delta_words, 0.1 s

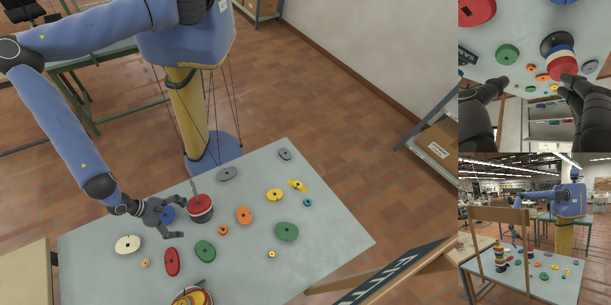R -206 907 305, 64 76 6, 2 -10 99, 96, tips 0 -61 176, 15 58 178, -15 58 178. Base. Camera 1076, -1 82 57, 100 1 0

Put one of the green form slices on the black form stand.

R right 18 down 13 near 40 cw 16 tipleft 3 close 5t500503500i500497500m500498500
